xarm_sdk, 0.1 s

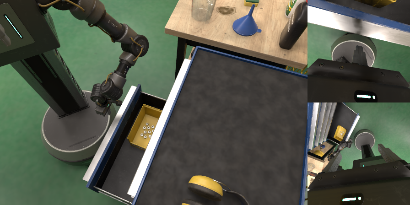R 382 59 1333, 0 0 -100, 0 -100 0, 110. L 223 241 570, 0 1 -100, 70 -71 0, 0. Camera 849 291 1694, -45 16 -88, 39 92 -4
right.set_servo_cartesian([381.8, 59.2, 1332.9, -180.0, 0.0, 0.0])
right.set_gripper_position(850)
left.set_servo_cartesian([222.8, 240.6, 569.9, -179.8, -0.3, 44.8])
left.set_gripper_position(0)

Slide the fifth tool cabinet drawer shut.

right.set_servo_cartesian([381.6, 60.1, 1333.0, -180.0, 0.0, 0.0])
left.set_servo_cartesian([235.0, 253.0, 556.3, -180.2, -0.1, 44.7])
left.set_gripper_position(2)
